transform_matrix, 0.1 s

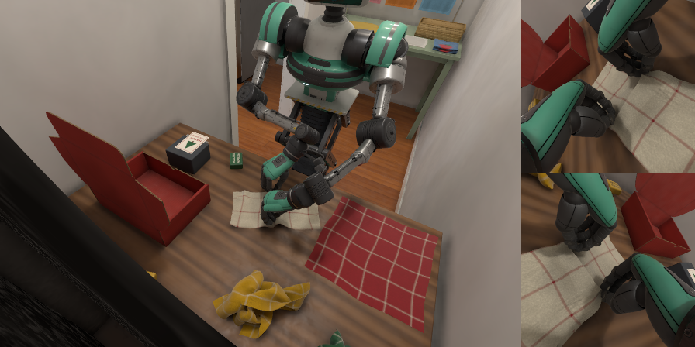R 511 59 36, 1 -1 -100, 83 -55 2, 0, tips 15 44 122, 21 55 125, 4 51 124, -13 50 122, -28 52 109. L 600 114 36, 1 0 -100, -8 100 0, 0, tips 17 -49 121, 21 -58 124, 4 -47 124, -13 -50 122, -28 -52 109. Base. Camera 1049 300 694, -62 -34 -70, -51 86 4
right matrix: 0.555 0.832 0.014 0.511 0.832 -0.555 -0.008 0.059 0.001 0.016 -1.000 0.036; gripper: 0.000; thumb: 0.015 0.044 0.122; index: 0.021 0.055 0.125; middle: 0.004 0.051 0.124; ring: -0.013 0.050 0.122; little: -0.028 0.052 0.109
left matrix: -0.997 -0.077 0.010 0.600 -0.077 0.997 -0.002 0.114 -0.010 -0.003 -1.000 0.036; gripper: 0.000; thumb: 0.017 -0.049 0.121; index: 0.021 -0.058 0.124; middle: 0.004 -0.047 0.124; ring: -0.013 -0.050 0.122; little: -0.028 -0.052 0.109
base: 0.000 0.000 0.000

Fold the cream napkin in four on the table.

right matrix: 0.554 0.832 0.012 0.511 0.832 -0.554 -0.008 0.059 0.000 0.015 -1.000 0.046; gripper: 0.001; thumb: 0.016 0.054 0.118; index: 0.021 0.046 0.122; middle: 0.004 0.050 0.123; ring: -0.013 0.049 0.122; little: -0.027 0.051 0.109
left matrix: -0.997 -0.077 0.009 0.601 -0.078 0.997 -0.003 0.114 -0.009 -0.004 -1.000 0.046; thumb: 0.017 -0.056 0.118; index: 0.021 -0.052 0.122; middle: 0.004 -0.046 0.123
